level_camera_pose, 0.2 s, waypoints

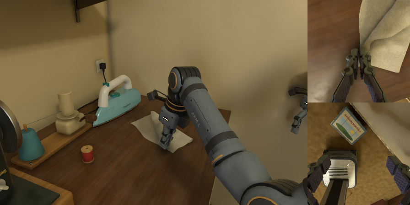R 592 427 723, 0 100 0, 93 0 37, 106. L 41 379 562, -17 96 23, 65 -7 76, 2. Camera 406, 0 40 92, 100 -1 0
R648607431500600500593500537106 L510595390483596523565493576002

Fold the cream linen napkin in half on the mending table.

L510595391483596523565493576022
